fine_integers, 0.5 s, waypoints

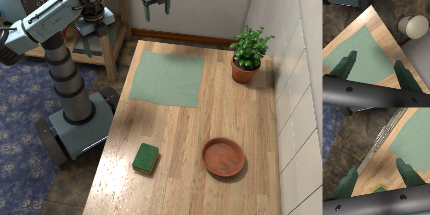R 418 70 1177, 1 0 -100, -4 100 0, 79. L 316 369 1115, 0 2 -100, 10 99 2, 77. Camera 1149 -194 1877, -48 33 -81, 57 82 0
41818,6982,117715,-563,31331,9,7863,31594,36860,111476,-1562,-31327,-319,7719

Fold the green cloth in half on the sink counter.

43923,9196,113058,-4038,30623,420,3600,43562,34106,108539,-12001,-28350,-2223,3579
